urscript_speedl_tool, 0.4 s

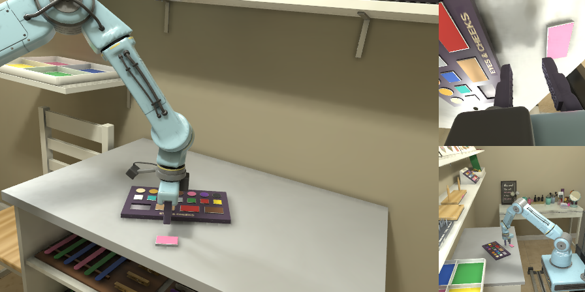R -78 430 715, 0 100 0, 7 0 -100, 36. Camera 478, 4 34 94, 99 -10 0

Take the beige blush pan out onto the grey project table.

speedl(in_tool([-0.022, -0.169, 0.001, 0.00, 0.00, 0.00]), a=5)
rq_move(128)
